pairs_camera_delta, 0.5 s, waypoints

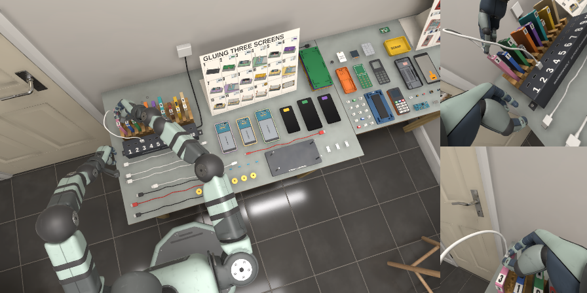R -403 -123 1132, -74 39 55, -27 -92 30, 0, tips 13 32 104, 14 49 105, 6 38 53, -8 36 47. L -428 44 1180, 11 25 96, 8 96 -26, 13, tips 12 -22 104, 13 -57 106, 5 -36 62, -8 -34 56. Base. Camera 1253, 2 -26 -96

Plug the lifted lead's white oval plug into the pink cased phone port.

R: position x=+1 y=+2 z=+4 rotation rx=+0.0 ry=+0.2 rz=+0.0 grip=+1 thumb thumb_x=+4 thumb_y=+31 thumb_z=-18 index index_x=+6 index_y=-31 index_z=-18 middle middle_x=+0 middle_y=+0 middle_z=+1 ring ring_x=-1 ring_y=+0 ring_z=+0 | L: position x=+0 y=+0 z=+0 thumb thumb_x=+0 thumb_y=+0 thumb_z=+0 index index_x=-1 index_y=+1 index_z=+0 middle middle_x=+0 middle_y=+0 middle_z=+0 ring ring_x=+0 ring_y=+0 ring_z=-1 | base forward=+0 left=+0 turn_left=+0.0
